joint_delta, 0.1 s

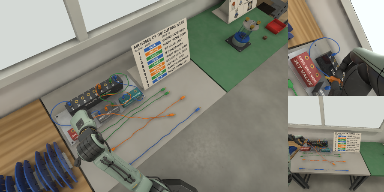R joints -27 33 101 -24 -90 -8, 712 215 163, 23 -34 -91, 94 31 12, 2, tips 23 40 129, 25 67 130, 8 54 76, -14 52 68. Torso joints 614. Base. Camera 384 187 948, 36 -30 -88, -52 -85 7

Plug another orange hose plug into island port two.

R487532426435564455499t501509496i501492496m500500500r500500500 B500500500
